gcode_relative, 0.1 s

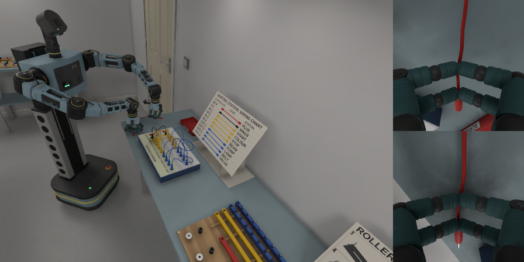R 498 35 2, 0 0 -100, 93 37 0, 0, tips 19 -4 109, 19 7 109, -19 6 107, -19 -7 107. L 591 177 56, 0 0 -100, 5 100 0, 0, tips 19 5 109, 19 -6 109, -19 -6 108, -19 7 108. Base. Camera 1131 -974 862, -16 80 -58, 96 26 9

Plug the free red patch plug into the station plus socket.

T1 G91 G1 X0.0 Y0.0 Z2.4
T1 M100 (thumb) 0.0 -3.1 2.0
T1 M100 (index) 0.0 4.0 4.0
T1 M100 (middle) 0.0 4.0 3.1
T1 M100 (ring) 0.0 -4.0 3.0
T2 G91 G1 X0.0 Y0.0 Z0.0 A0.0 B0.0 C0.0 S0.1
